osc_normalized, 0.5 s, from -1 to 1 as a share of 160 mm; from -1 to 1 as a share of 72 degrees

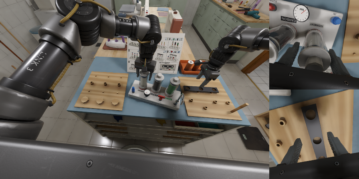R 581 -389 983, 0 0 -100, 100 0 0, 62. L 558 -16 1020, 0 0 -100, 29 96 0, 69. Camera 123 6 1464, 59 5 -80, 9 -100 0

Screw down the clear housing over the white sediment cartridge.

[0.000, 0.000, 0.000, 0.000, 0.000, 0.000, -0.12, 0.001, 0.001, 0.001, 0.002, 0.003, 0.752, -0.25]
